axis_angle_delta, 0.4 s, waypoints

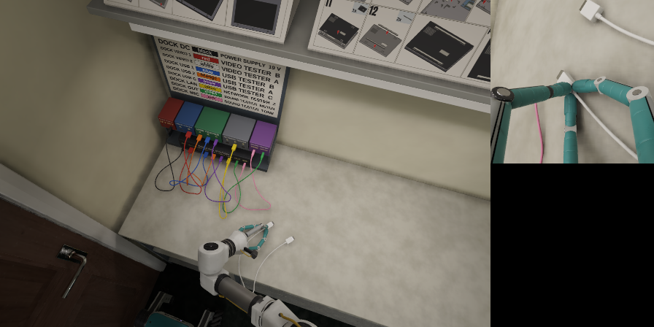R 595 -297 11, 66 -44 -61, -51 35 -79, 4, tips 0 -8 200, 9 2 200, -8 2 200. Base. Camera 300 -313 1097, 44 15 -88, 34 -94 1

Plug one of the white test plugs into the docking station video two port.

position: 0.0 -0.1 -0.1; rotation: 0.06 0.99 -0.10 0.1; gripper: 0.0; thumb: 0.0 0.6 -0.2; index: -0.8 -0.2 -0.3; middle: 0.8 -0.2 -0.3
base: 0.0 0.0 0.0
